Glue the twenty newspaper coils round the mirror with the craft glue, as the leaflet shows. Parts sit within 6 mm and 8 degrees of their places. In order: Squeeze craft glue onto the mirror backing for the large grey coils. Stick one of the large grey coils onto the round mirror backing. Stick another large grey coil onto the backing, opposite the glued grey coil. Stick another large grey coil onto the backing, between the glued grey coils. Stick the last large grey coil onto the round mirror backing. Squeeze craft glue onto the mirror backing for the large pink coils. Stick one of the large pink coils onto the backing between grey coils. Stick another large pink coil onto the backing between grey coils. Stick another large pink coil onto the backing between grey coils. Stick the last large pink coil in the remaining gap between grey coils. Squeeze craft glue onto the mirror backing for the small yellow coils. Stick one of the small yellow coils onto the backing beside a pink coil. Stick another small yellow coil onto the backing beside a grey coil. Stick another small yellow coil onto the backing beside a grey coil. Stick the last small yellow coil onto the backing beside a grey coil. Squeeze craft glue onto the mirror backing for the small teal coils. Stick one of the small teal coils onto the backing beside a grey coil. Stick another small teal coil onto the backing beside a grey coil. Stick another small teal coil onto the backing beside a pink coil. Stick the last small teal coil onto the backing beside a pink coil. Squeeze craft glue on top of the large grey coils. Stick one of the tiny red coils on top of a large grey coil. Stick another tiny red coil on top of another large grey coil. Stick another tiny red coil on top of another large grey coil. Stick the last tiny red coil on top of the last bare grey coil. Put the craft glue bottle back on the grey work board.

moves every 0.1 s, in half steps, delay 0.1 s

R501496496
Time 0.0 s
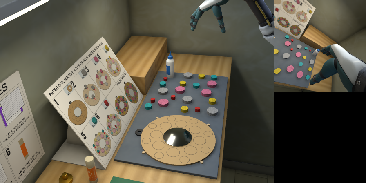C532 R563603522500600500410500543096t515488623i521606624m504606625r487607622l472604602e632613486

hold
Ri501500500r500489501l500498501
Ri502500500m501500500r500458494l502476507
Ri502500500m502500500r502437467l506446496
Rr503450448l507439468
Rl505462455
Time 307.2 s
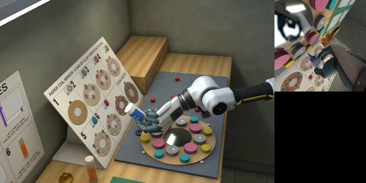C532 R496645440416529545462528412029t514521625i523565625m506565625r490543556l478542551e623613438

R493478485461514489500t502522495i498491497
R493478485463514490500
R493478485463514490500
R494482483461514489500
R494484483461514489500
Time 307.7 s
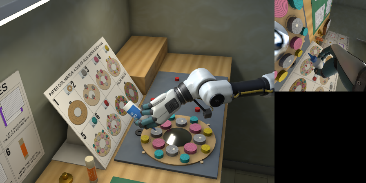C532 R495642436424550542453503412029t515521625i522565625m506565625r490543556l478542551e620613440

R494486483463514490500
R493486485463514490500
R493486485461514489500
R493488485462514488500
R491490484462514488500
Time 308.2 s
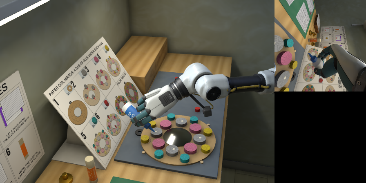C532 R494640432434569530442480421029t515521625i522565625m506565625r490543556l478542551e617612441

R491490484464514488500
R492490482463514490500
R494490483462514488500
R493492485462514488500
R491492484464514488500t500522494i500491497
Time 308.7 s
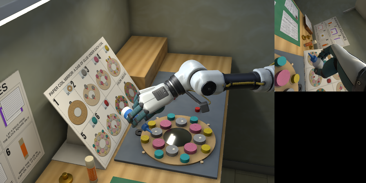C532 R492639428444581515432465436029t515520625i522565625m506565625r490543556l478542551e614612441

R491494484464514488500
R494494483462514488500
R493494485462514488500
R495496485464514488500
R493496485464514486500
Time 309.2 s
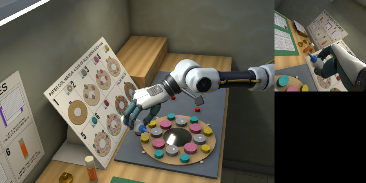C532 R490638424454588492420455460029t515520625i523564625m506565625r490543556l478542551e611611441

R496498483463514486500
R494498483463514486500
R496500483463514486500
R496500483463512486500
R495502485463512486500
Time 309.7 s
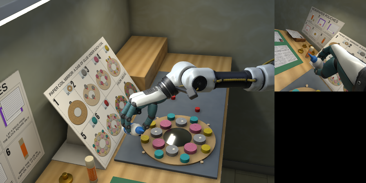C532 R489638420461588471412455482029t515520625i523564625m506565625r490543556l478542551e609611441

R495504485464514486500
R493504485464514486500
R494504483463512486500
R493504485463512486500
R495508485463512484500
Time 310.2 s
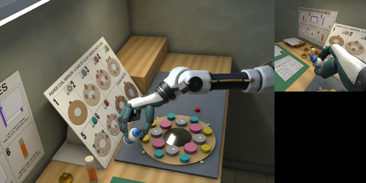C532 R488640415467579448407464504029t515520624i523564625m506565625r490543556l478542551e607612440

R497508486463512484500
R497508486463512484500
R496508488463512484500
R496512488463512484500
R496512488463512484500
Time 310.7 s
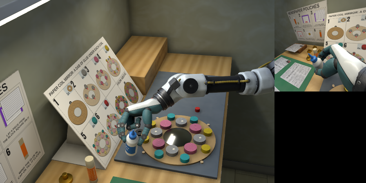C532 R487642412471564429404481523029t514520624i523564625m506565625r490543556l478542551e605612438

R498514489463512484500
R498516489465510485500
R498520489471508487500
R498522489480506490500
R497524490489504494500
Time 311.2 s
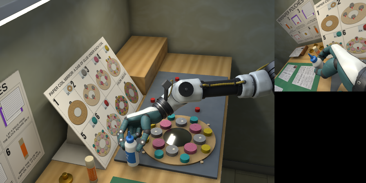C532 R486646409471544415406502534029t514520624i523564625m506565625r490543556l478542551e603613437

R500524494
R501514496500500500500
hold
hold
hold
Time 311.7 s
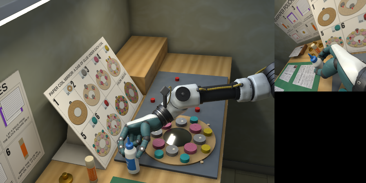C532 R486651408471541414406506535029t514520624i523564625m506565625r490543556l478542551e602613435

hold
R501502498
R501506498499500502500
R501508498499498504500
R501508498
R501506498
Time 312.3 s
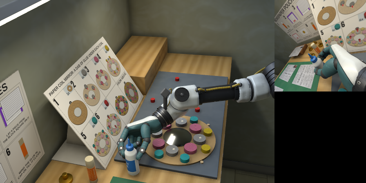C532 R486652407471540413406505534029t514520624i523564625m506565625r490543556l478542551e601613435

R501504496499500502500
hold
Rt501517497i499494499m500490496
Rt500506500i500498500m500497499
Rt500499500i500501500m500501500
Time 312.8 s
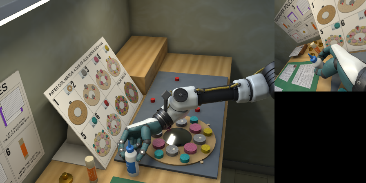C532 R486653407470539413406504534030t514519625i523564625m506565625r490543556l478542551e601613434

Rt500497500i500503500m500503500
Rt500496499i500505500m500505500
Rt501486499i500519500m500521500r500500503l501498502
Rt501485499i500520500m500520500r500499504l500499503
Rt501491500r500498507l500498505
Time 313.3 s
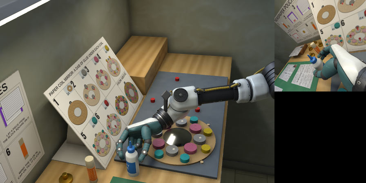C532 R486653407470539413406504534061t515506624i524581626m506583626r490542558l478541553e601613434

Rt500499500r500499504
Ri500502500r500500504
Rr500500502l500500502
Rr500500502
Rr500499502l501500503
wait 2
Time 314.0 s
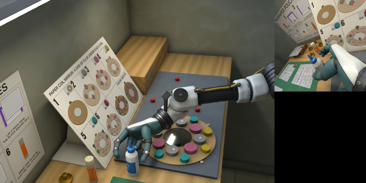C532 R486653407470539413406504534067t515505624i524587625m506588625r490540566l479539559e601613434

R505492510
R510486525
R516480542
R522478555502500501500
R525476563513496501500
R526476568523492500500
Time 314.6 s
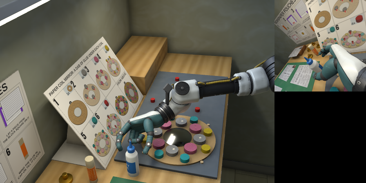C532 R488651415470540413406504534067t515505624i524587625m506588625r490540566l479540560e603610442

R528478573534490500500
R533480577538488502500t500507500i500494500m500494500
R535480582540486500500t500513500i500488500m500488500
R534482584540484500500t500513500i500488500m500488500
R533486587540484500500t500511500i500489500m500489500
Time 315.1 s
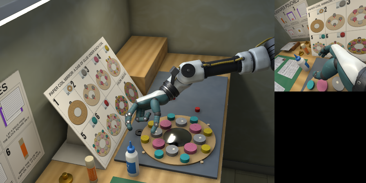C532 R496647434477561424404496526056t515511624i524582625m506582625r490540566l479540560e609600458

R534488586540484500500t500502500i500499500m500499500
R534492584539482500500t501506499i500497499m500497499r500501498l500500498
R535494582539480500500t500502500i500498500m500497500r500500501l500499500
R536496584539480498500t500499500i500499500m500499500r500500501
R537498583539480498500t500503500i500497500m500498500r499500500l500500499
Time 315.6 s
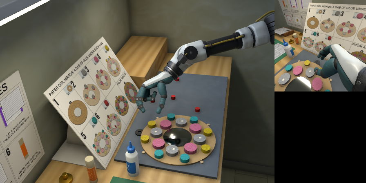C532 R505646458487585449401489507034t515523624i524572625m506572625r490540565l479539559e612581474

R538502581537478497500t500501500i500499500m500499500r499500500l500501500
R540506581537478499500t500506499i500497499m500497499r500500499l500500499
R542508580537476499500t500501500i500499500m500499500r500500501l500500501
R545510579537476497500t500505500i500498500m500498500r500500499l500500499
R544516577536474496500t500498501i500501501m500501501r500500501l500500501
